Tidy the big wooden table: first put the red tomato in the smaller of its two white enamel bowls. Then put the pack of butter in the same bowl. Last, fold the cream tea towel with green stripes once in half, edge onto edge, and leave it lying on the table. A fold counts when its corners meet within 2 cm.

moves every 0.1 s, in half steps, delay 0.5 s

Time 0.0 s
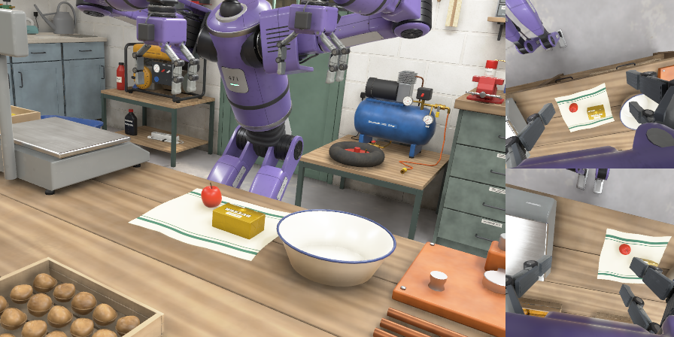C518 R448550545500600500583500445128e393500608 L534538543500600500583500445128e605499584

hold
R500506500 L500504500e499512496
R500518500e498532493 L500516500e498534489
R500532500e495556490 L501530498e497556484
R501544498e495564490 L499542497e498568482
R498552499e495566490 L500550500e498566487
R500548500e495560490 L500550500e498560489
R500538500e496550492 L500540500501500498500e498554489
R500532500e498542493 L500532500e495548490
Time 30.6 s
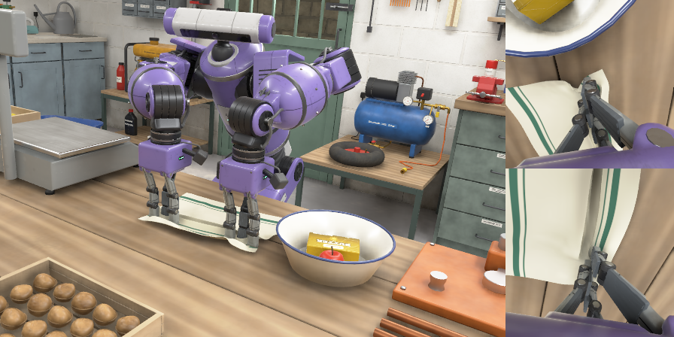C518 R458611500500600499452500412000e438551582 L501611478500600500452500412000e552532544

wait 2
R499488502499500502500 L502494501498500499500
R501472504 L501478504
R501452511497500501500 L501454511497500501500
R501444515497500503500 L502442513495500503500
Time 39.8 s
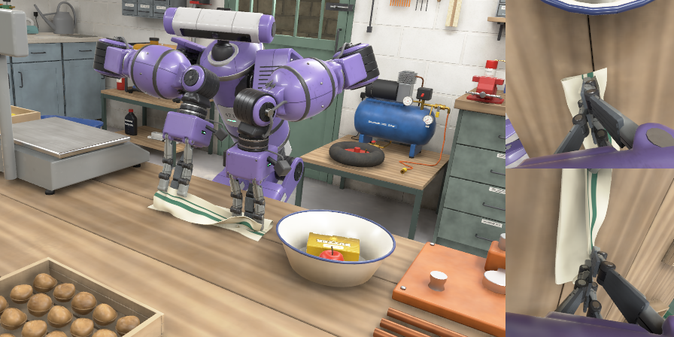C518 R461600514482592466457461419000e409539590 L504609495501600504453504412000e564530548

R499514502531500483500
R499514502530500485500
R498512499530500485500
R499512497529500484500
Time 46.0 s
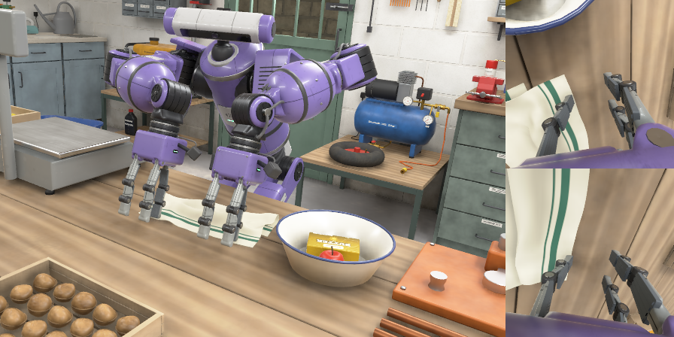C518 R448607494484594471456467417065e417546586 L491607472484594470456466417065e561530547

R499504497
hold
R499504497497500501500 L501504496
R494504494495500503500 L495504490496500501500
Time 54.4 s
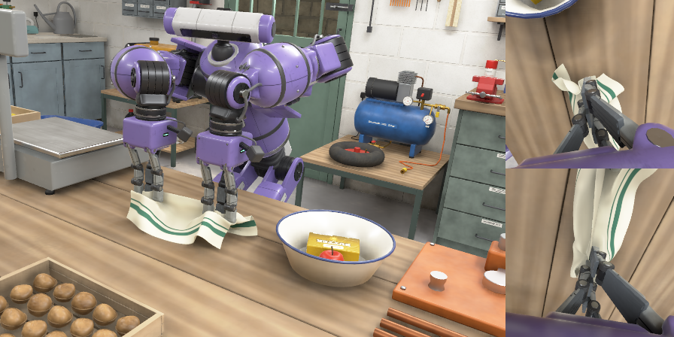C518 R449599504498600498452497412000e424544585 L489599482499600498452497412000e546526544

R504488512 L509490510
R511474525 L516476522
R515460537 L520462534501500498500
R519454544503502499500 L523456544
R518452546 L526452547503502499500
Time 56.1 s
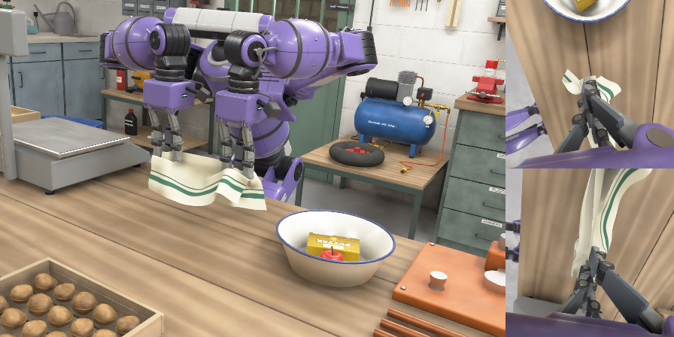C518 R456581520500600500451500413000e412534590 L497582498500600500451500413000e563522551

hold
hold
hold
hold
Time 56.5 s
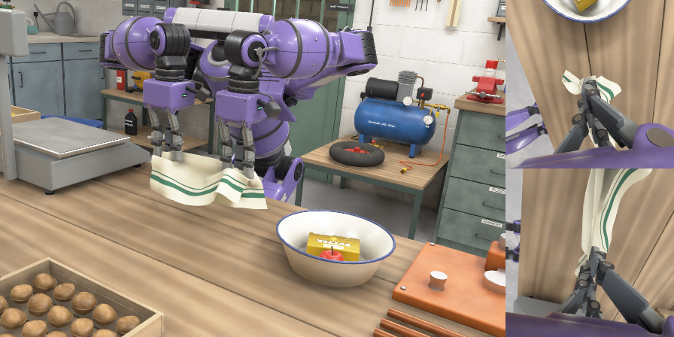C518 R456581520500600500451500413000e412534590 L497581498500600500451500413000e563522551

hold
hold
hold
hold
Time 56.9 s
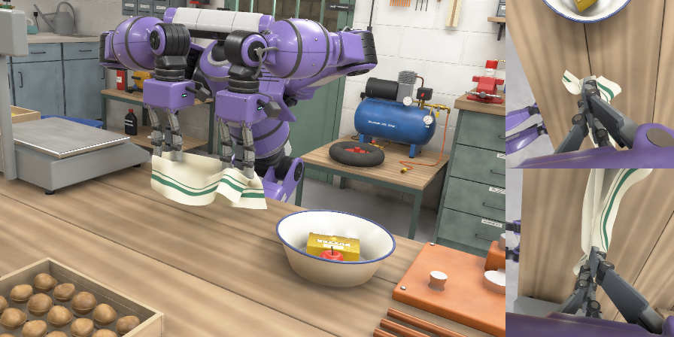C518 R456581520500600500451500413000e412534590 L497581498500600500451500413000e563522551

hold
hold
hold
hold
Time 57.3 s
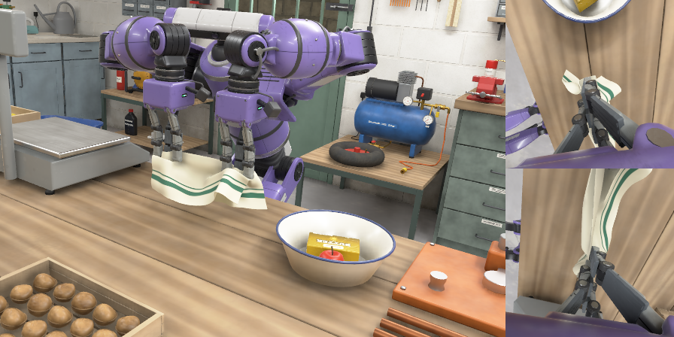C518 R456581520500600500451500413000e412534590 L497581498500600500451500413000e563522551

hold
hold
hold
hold
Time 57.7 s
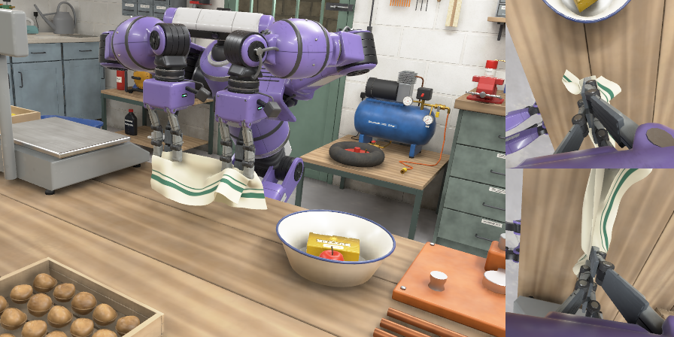C518 R456581520500600500451500413000e412534590 L497581498500600500451500413000e563522551

hold
R490504486 L493504483
R481508468 L484508467
R471512454 L475514456
R470516450500500500500 L472516451500500500500
R477522461500500500500 L478524459
R487530477500500500500 L487532477
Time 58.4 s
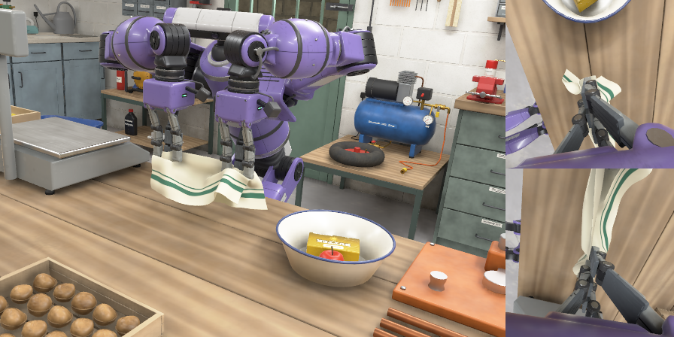C518 R456581520500600500451500413000e412534590 L497581498500600500451500413000e563522551

R501534503 L503534503
R516532529 L518534527
R523526544 L528526543e556518508
R524520548 L530520548e556516510
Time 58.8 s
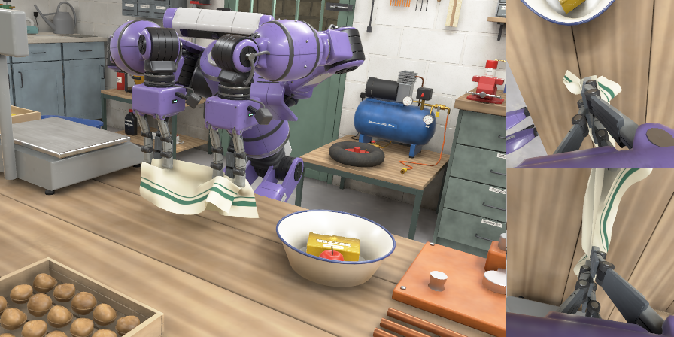C518 R452584511500600501451501413000e419536587 L492584490500600501451501413000e552521548

R526518547 L531520546
R526516547 L529520546
R526520549 L529520546
R525524546 L529524546
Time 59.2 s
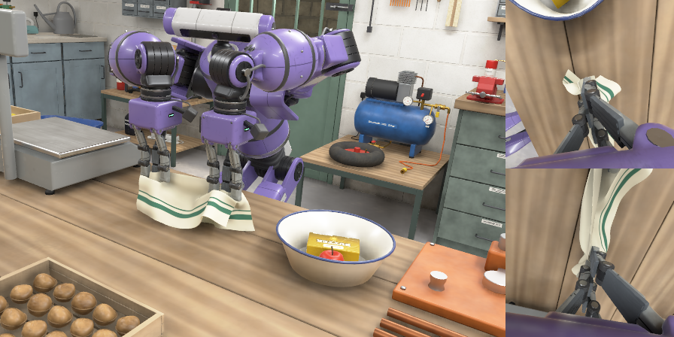C518 R452591511500600501451501413000e418540587 L491591490500600500451501413000e552522547

R523526544 L527528545
R523526544 L528528543
R523526544 L526526541
R522524541 L525524538
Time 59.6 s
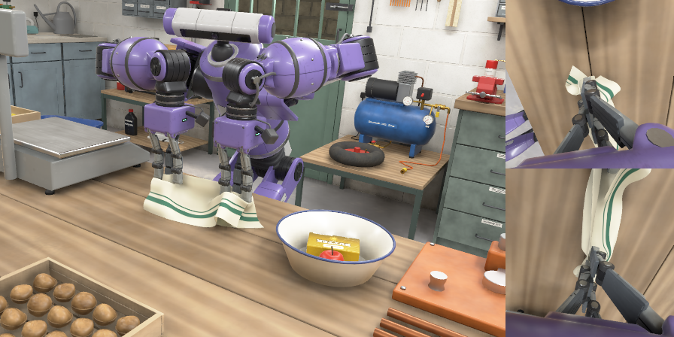C518 R458595521500600500451500413000e409542590 L497596500500600500451500413000e565525550

R518520535 L520520534
R514516528 L516518527
R508510515 L512510515
L507504504
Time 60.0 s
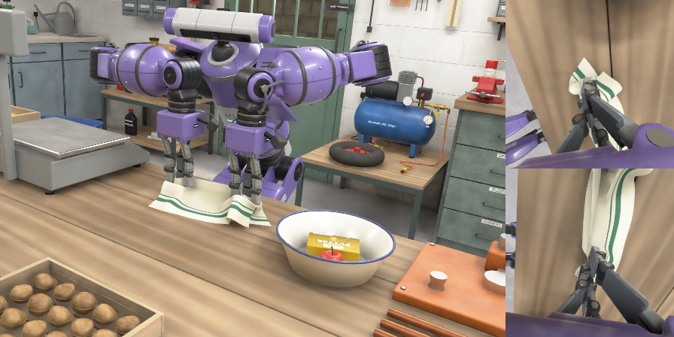C518 R463601531500600500451500413000e404545592 L503601510500600500451500413000e574529554

R499500502
hold
hold
hold
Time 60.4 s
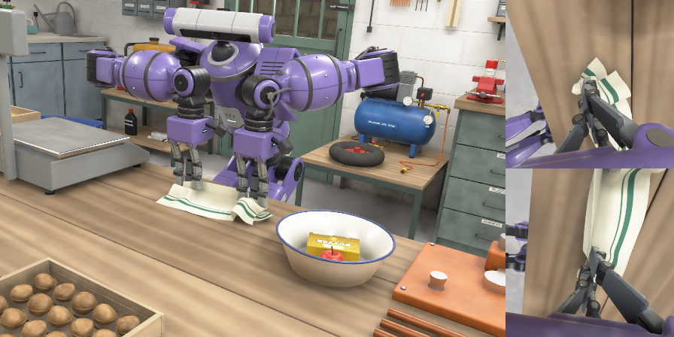C518 R467606539500600500451500413000e402547592 L507606518500600500451500413000e581532557

hold
R499500502494500504500 L502500501495500503500
R501498504489500507500 L503500503489500507500
R504496508482500511500 L506500506482500511500
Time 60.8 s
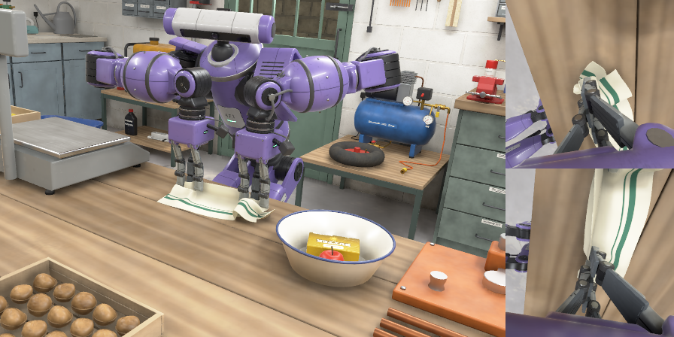C518 R468606540500600500451501413000e402547592 L508606518500600500451500413000e581532557

R504498508474500514500 L508500507475500513500
R504500508471500518500 L508500507471500516500
R503498509471500518500 L506500508471500518500
R505500510471500518500 L506500508469500517500e552532547
R503500509471500518500 L506500508469500517500
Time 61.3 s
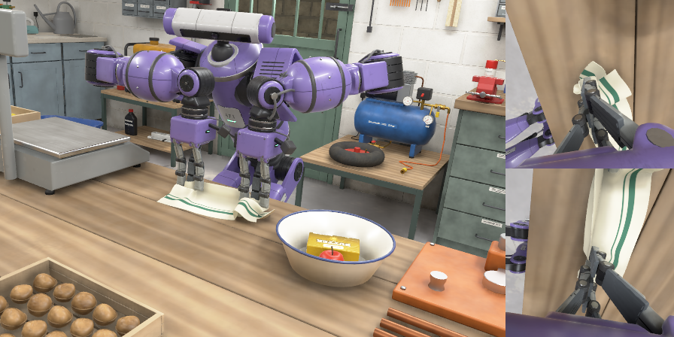C518 R468606540497600494451494413000e402546593 L508606519496600494451493413000e584534559

R504500508471500518500 L508500507471502516500
R504502508473500516500e522482492 L506502506473502516500
R502502507481500513500 L504502506479500512500
R501500504487500508500 L505500504487500508500
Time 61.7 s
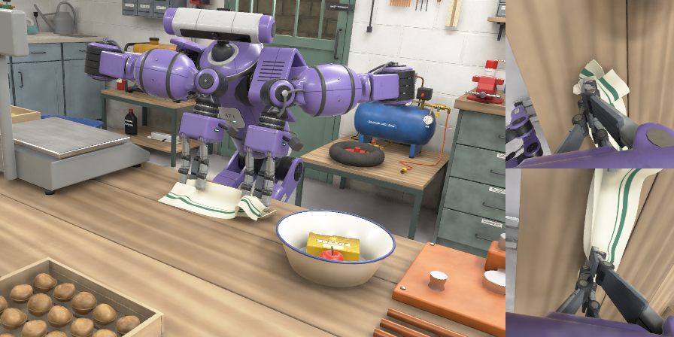C518 R469606542485595473454469417000e401542593 L509606521485595473454469417000e595541567

R499500502 L504502501492500504500
hold
hold
hold
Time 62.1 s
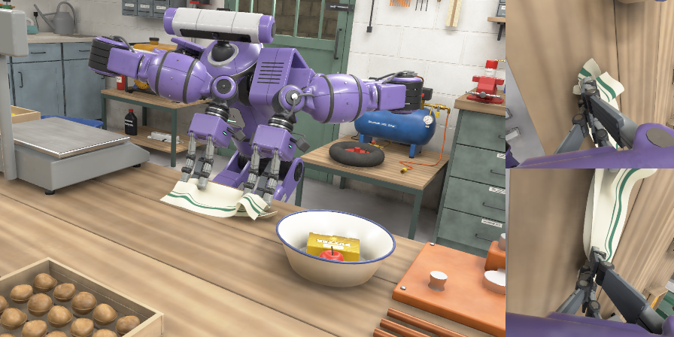C518 R470606544474584453459447426000e405539592 L510606522474585454458447426000e605549578

R500498500499500502520 L503498499500498500520
R499498502499500502536 L502496501500498500536
R501496503 L504496501
R501494503500502500540 L504494501500500500540
R501492504500502500540 L505492504500500500540
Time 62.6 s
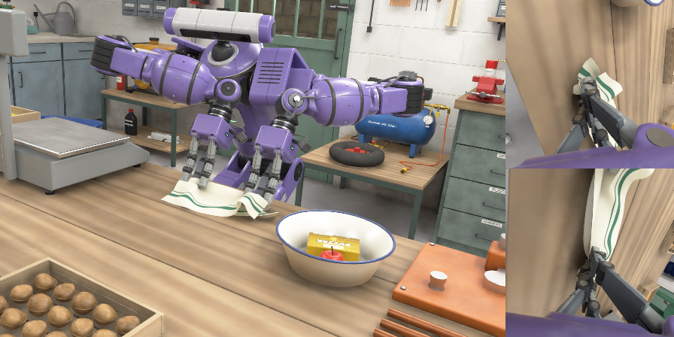C518 R470606544472582450460442429000e407538591 L510606523472582450460442429000e607551581

R504488506500500500540 L504488506500500500540
R507480511502500501540 L505480510501500498540
R509470516505500497531 L508470515503500497527
R511460516511498493500 L509460516511500493500
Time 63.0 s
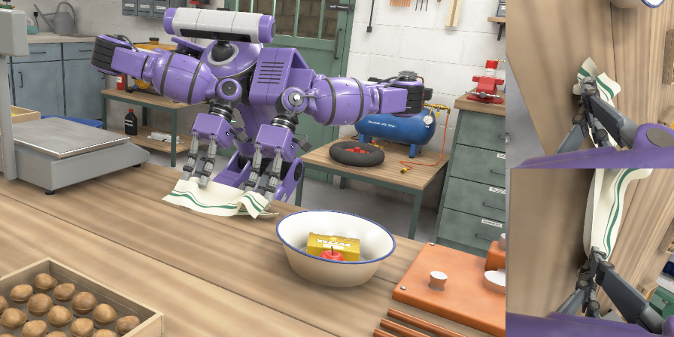C518 R470605544471581449460442429000e407537591 L510605523472582450461442429000e608551582

R508452515516500491500 L508454513518500491500
R504446506520500490500 L503448505521500488500
R501446498523500489500 L499446497522500486500
R494454492521500488500 L494452492521500488500
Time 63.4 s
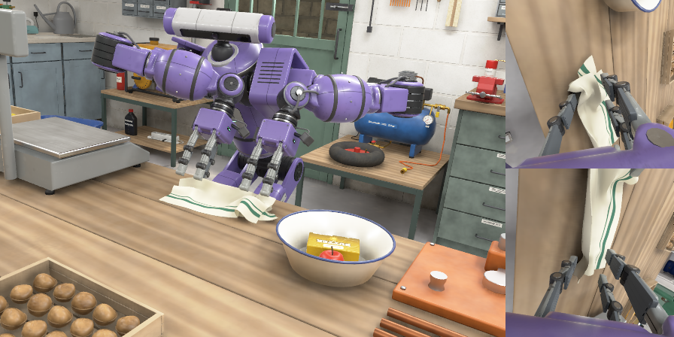C518 R471602546471582450460442429056e408536591 L512602525472582450460443428060e608552583

R493464489516500489500 L491462489518500489500
R496480492511500493500 L494480492511500493500
L499494497
hold
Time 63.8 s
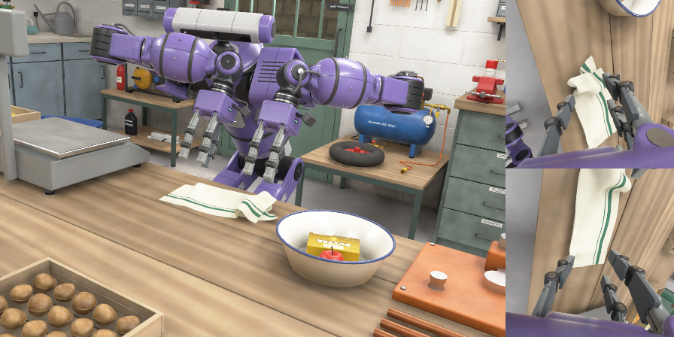C518 R473591549478589461457455422060e406531594 L513591527478590461456455422060e606549580

hold
L501508485
L503516467
L505522449
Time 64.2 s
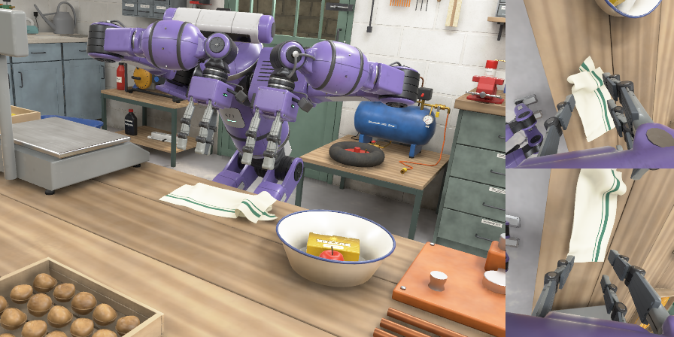C518 R472584547484594471454467417060e403529595 L512584526484594471454467418060e600543572

L507528437497500501500
L508530433
L508530433
L505532441
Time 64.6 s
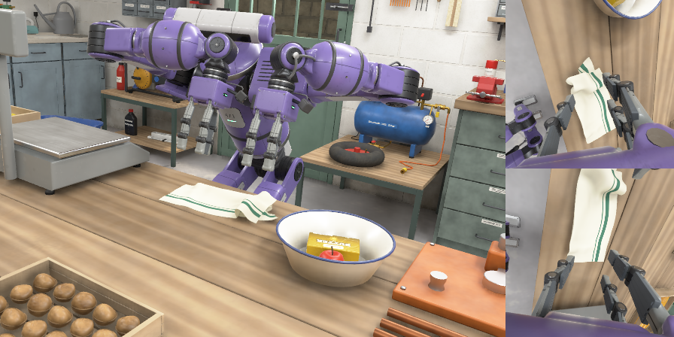C518 R472584547484594471454467418060e403529595 L512586523484594471454467418060e599543572

L505534455
L503536473497500501500
L500536487
L499532496
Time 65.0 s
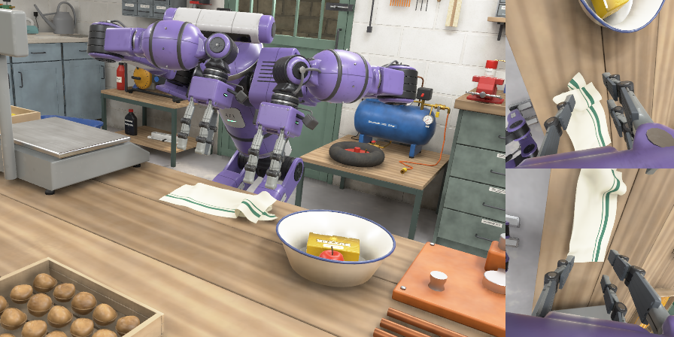C518 R472584547483594471454467418060e403529595 L514592510484594471454467418060e597542569

L501528498
L502516501
hold
L500500500
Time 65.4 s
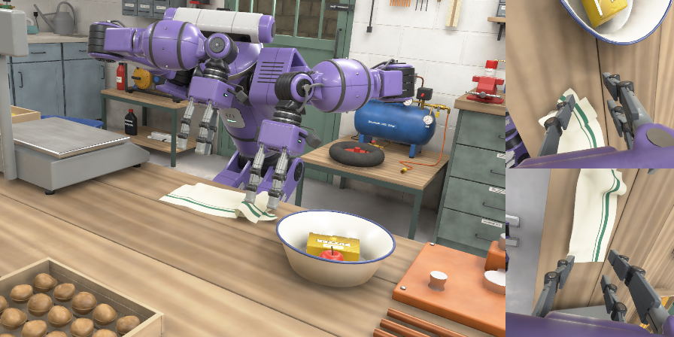C518 R472584547483594471454467418060e403529595 L515600501483594471454466418060e595540567

hold
L500502500
L500508500
L500514500
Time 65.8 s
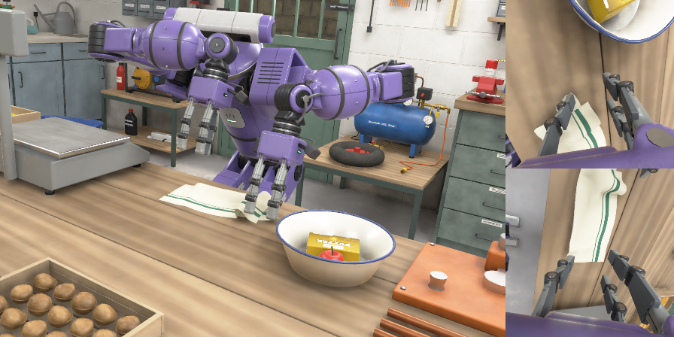C518 R472584547483594471454467418060e403529595 L515604501483594470454466418060e595540567

hold
hold
hold
L500502500
L498502493
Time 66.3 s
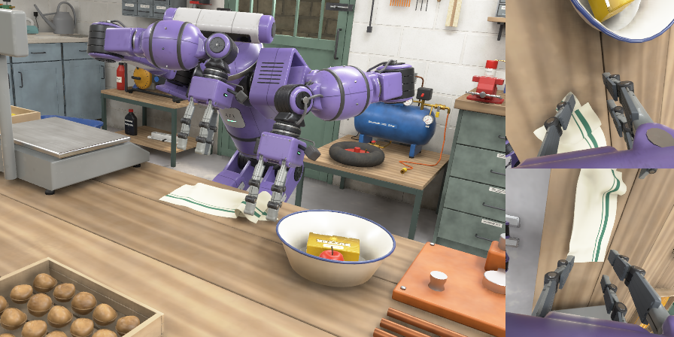C518 R472584547483594471454467418060e403529595 L515606501483594470454466418060e595540567

L495502484
L491502476
L489502471
L487502468
L487502468
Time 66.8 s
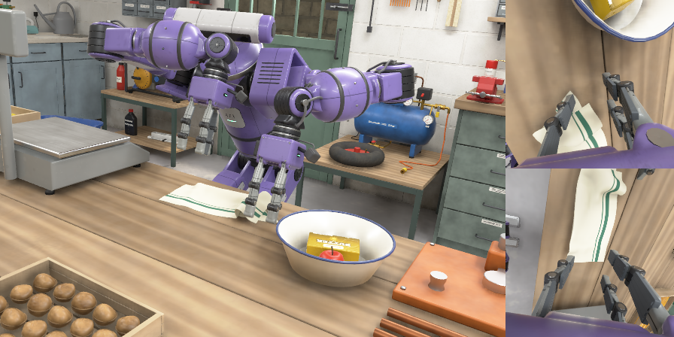C518 R472584547483594471454467418060e403529595 L515607501483594470454466418060e594540567

L490502473
L494504479
hold
hold
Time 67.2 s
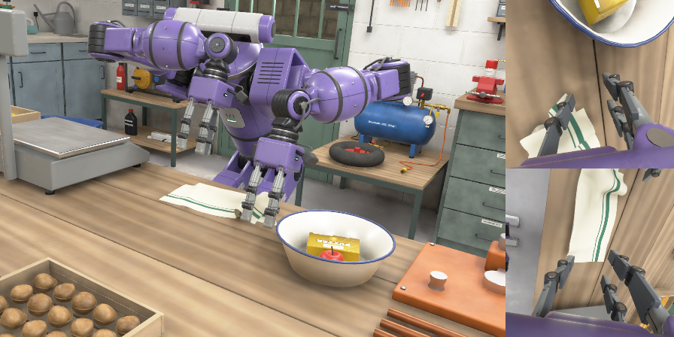C518 R472584547483594471454467418060e403529595 L513607495483594470454466418060e591538564

hold
R494506487 L497502495
R486514474 L494502492
R476522458 L491504489
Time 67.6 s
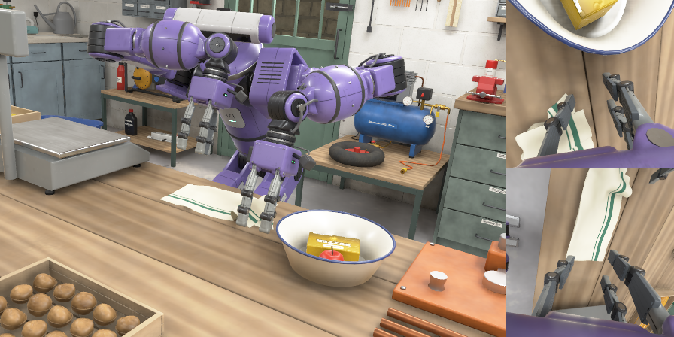C518 R472584547483594471454467418060e403529595 L511607490483594470454466418060e586535560

R472528446497500501500 L491502489
R469532437 L494494494
R467534436e502518494 L496484499
R474532447 L491480501
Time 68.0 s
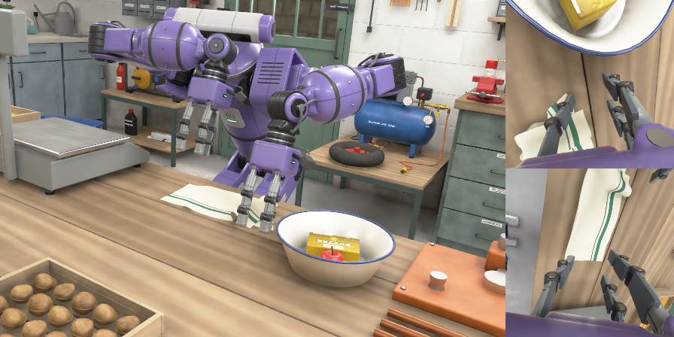C518 R471585545483594471454467418060e403530595 L510607489483594470454466418060e586535560

R480528459 L482482504
R486528474 L472488509
R491526484 L465494511
R494524487 L470502509
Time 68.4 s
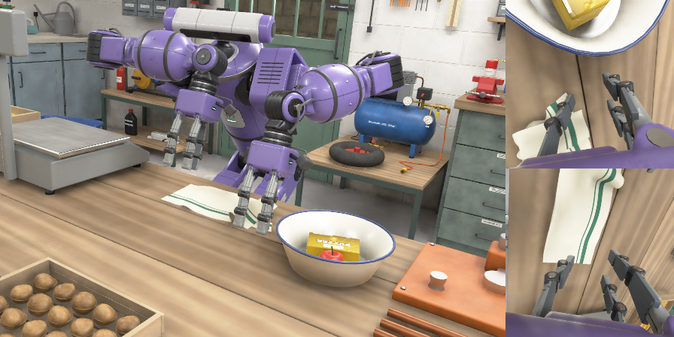C518 R465592533483594471454466418060e403535594 L509606487483594470454466418060e584534559

R495524490 L477508507
R496524492 L488514504
R496520494 L496514501
R499510497 L498508499
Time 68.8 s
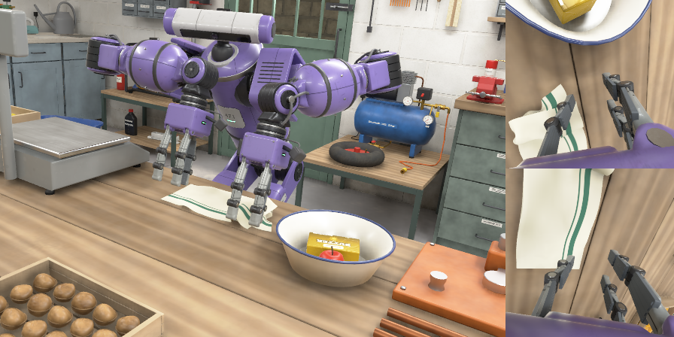C518 R460598525483594471454466418060e403539593 L504603489483594470454466418060e582533558

hold
R500500500
hold
R500502500
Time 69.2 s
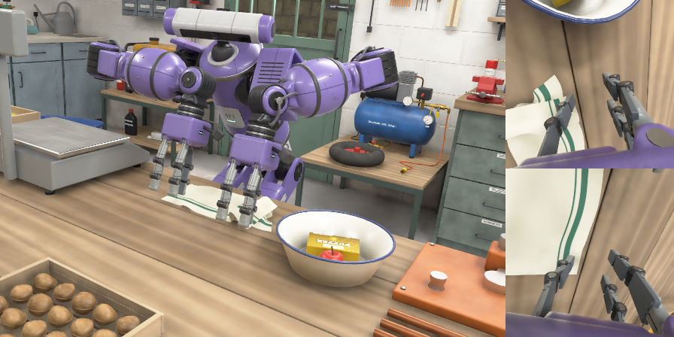C518 R459604523483594470454466418060e403542593 L500605490483594470454466418060e578531556

R500508500 L499506497
R500512500 L499508497
hold
hold
L500502500
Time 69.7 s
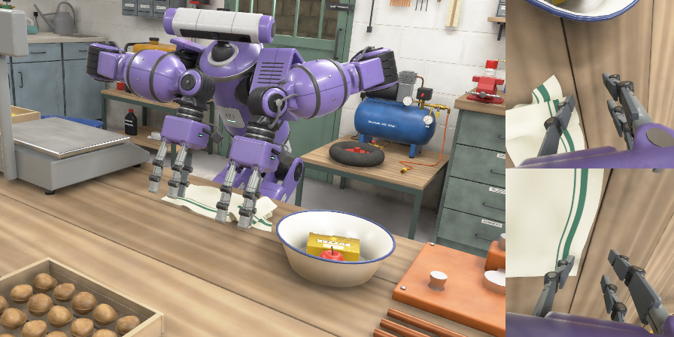C518 R459604523483594470454466418060e403543593 L500606490483594470454466418060e578531556

R500502500 L501502498
L509502492
R500504500 L521502488
L530502487
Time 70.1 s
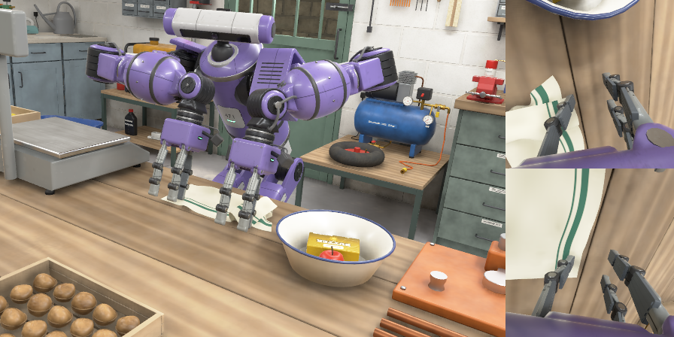C518 R459606523483594470454466418060e403543592 L500607490483594470454466418060e578531555

L534502486
R500502500 L534504486
R500504500 L529504489
L517504493
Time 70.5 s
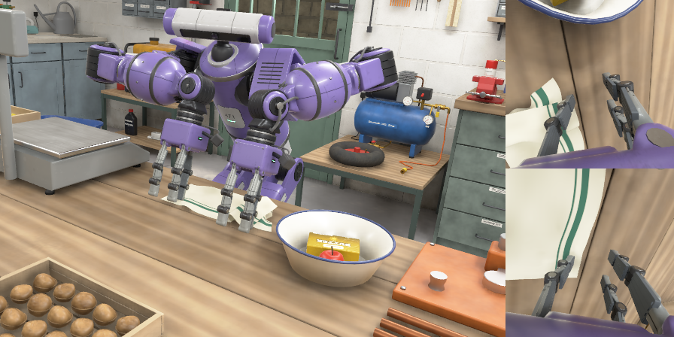C518 R459606523483594470454466418060e403544592 L501607488483594470454466418060e578531555

hold
hold
hold
L500486500
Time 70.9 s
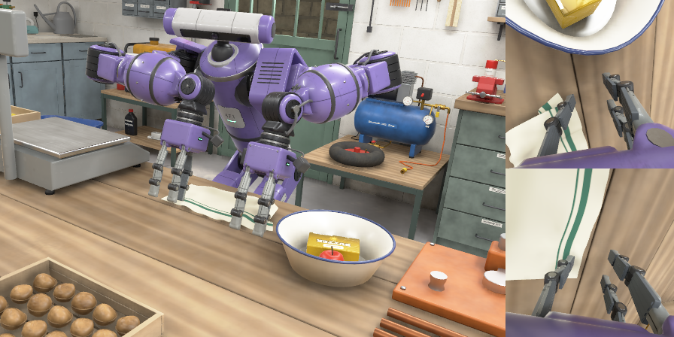C518 R459607523483594470454466418060e403544592 L508607486483594470454466418060e582533557

L501470504
L502458520
L506454538
L513468561
L516486577
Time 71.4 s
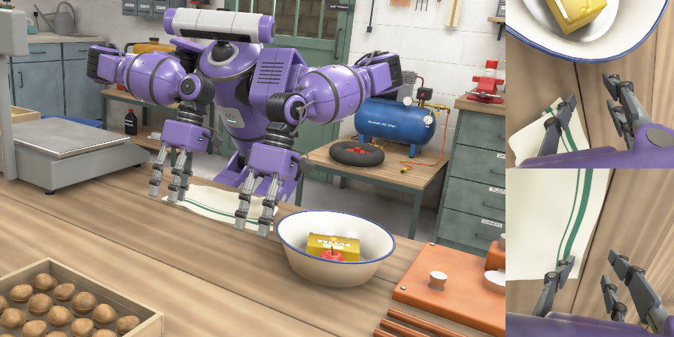C518 R459607523483594470454466418060e403544592 L510607485483594470454466418059e583534558

L514498572
L512506559
L508514539
L506520521
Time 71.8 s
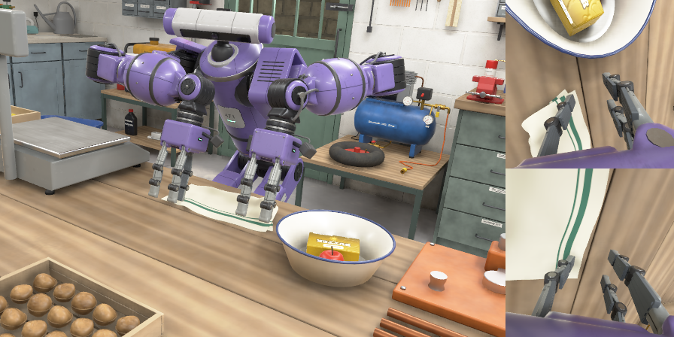C518 R459607523483594470454466418060e403544592 L510599490483594470454465418060e587536561

L501514509
hold
L500500500
hold
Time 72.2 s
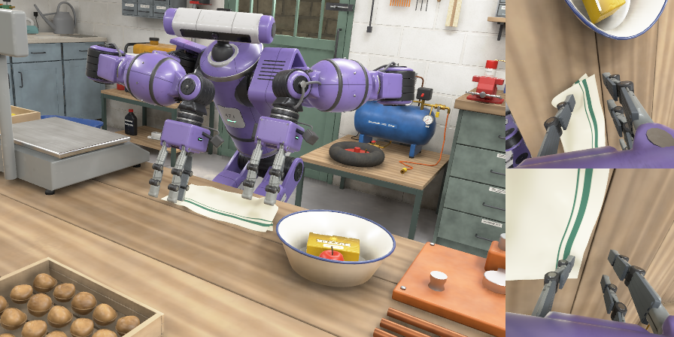C518 R459607523483594470454466418060e403544592 L513598505483594469454465418060e596543568

hold
hold
L500502500
L501512504
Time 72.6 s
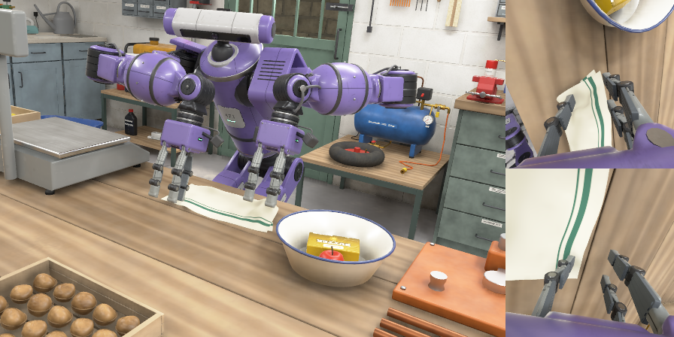C518 R459607523483594470454466418060e403544592 L514600508483594470454466418060e597544569

L504518508
L503514505
L501508503
hold
L500502500
L500502500
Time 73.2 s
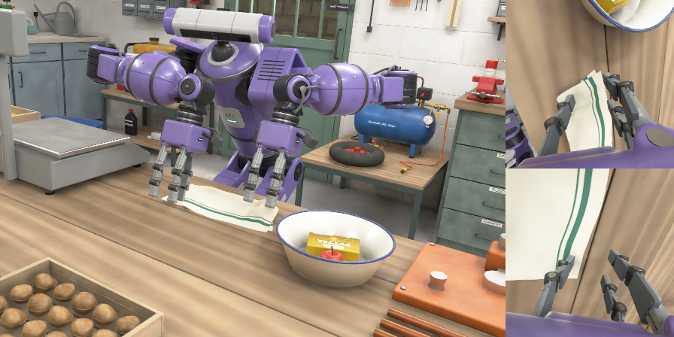C518 R459607523483594470454466418060e403544592 L514601508483594470454466418060e597544569

hold
L508502503
L518502504
L527502507
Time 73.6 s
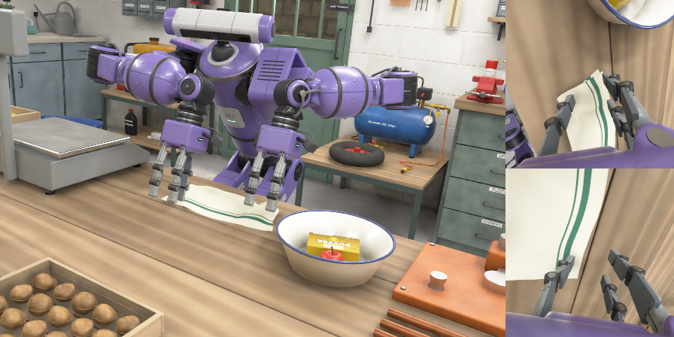C518 R459607523483594470454466418060e403544592 L515603509483594470454466418060e598545570

L530502512
L525502513
L521502513
L512504508
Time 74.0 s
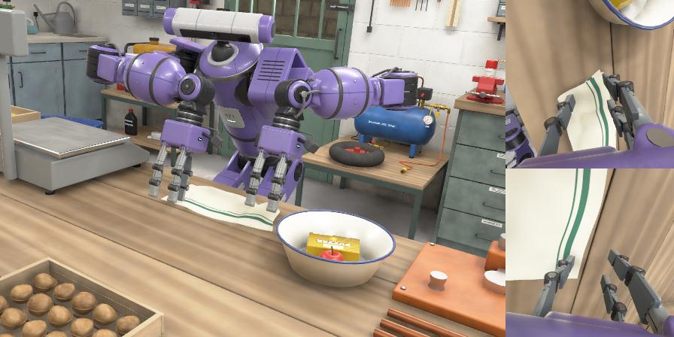C518 R459607523483594470454466418060e403544592 L516604509483594470454466418060e599545570

hold
L500502500
hold
hold
